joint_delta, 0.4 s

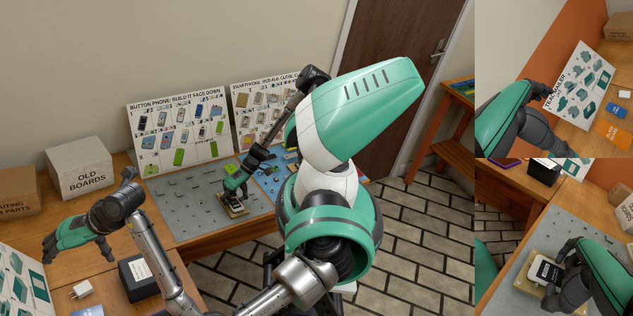R joints 36 94 -100 108 15 14 53, 220 -362 845, -8 18 -98, 85 52 3, 23, tips 17 21 106, 17 73 108, 6 44 64, -10 43 57, -22 42 51. L joints 63 42 -24 99 49 -105 25, 530 276 1293, 0 0 -100, -100 0 0, 96, tips 15 12 123, 21 -106 124, 4 -106 125, -13 -107 122, -28 -104 102. Torso joints 406. Base. Camera 237 854 2098, 0 -76 -64, -99 -8 11

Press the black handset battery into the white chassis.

R498504504504493499507501t500500500i500501500m500500506r500498506l501498505 B500500500
